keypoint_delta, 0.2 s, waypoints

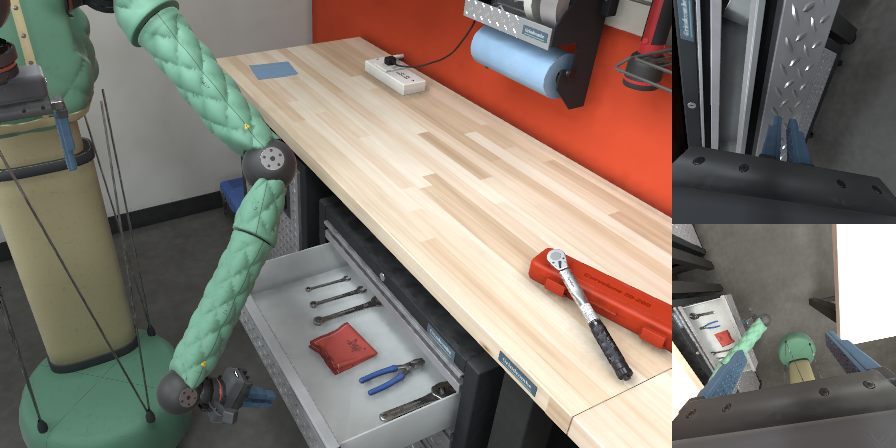R -391 375 669, 0 100 0, -89 0 -45, 110. L -141 1063 890, 77 53 37, -47 85 -24, 9. Camera 1139, 0 56 83, 100 -1 0

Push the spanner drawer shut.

R500499501499501499499501499 L517523506507485508498499502
